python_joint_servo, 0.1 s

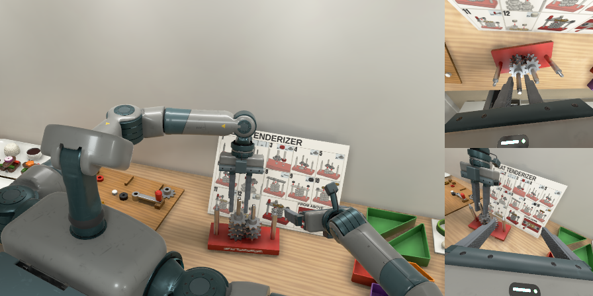R joints 97 77 -101 128 -112 31 -155, 608 -273 228, 65 53 -54, 63 -78 0, 128. L joints 90 9 -90 72 -71 91 -93, 606 -51 141, -31 -14 -94, 41 -91 0, 31. Torso joints 733. Base. Camera -460 -565 1169, 73 39 -57, 49 -87 2
right.servo_j([1.686, 1.338, -1.757, 2.236, -1.958, 0.539, -2.714])
right.gripper.move(0.128)
left.servo_j([1.564, 0.153, -1.563, 1.250, -1.233, 1.588, -1.620])
left.gripper.move(0.031)
torso.move(0.733)
base.move(0.000, 0.000, 0.000)

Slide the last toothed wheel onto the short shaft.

left.servo_j([1.622, 0.158, -1.531, 1.248, -1.192, 1.642, -1.601])
